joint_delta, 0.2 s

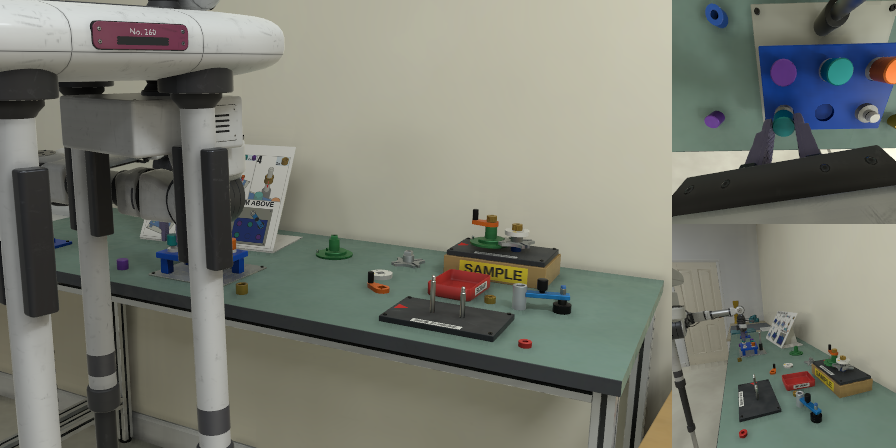R joints -113 92 85 104 87 95 164, 480 434 92, 0 0 -100, 42 -91 0, 27. Torso joints 639. Base. Camera -543 -990 500, 73 65 -21, 67 -75 1

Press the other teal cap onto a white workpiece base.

R500496504501505496500473 B500500500
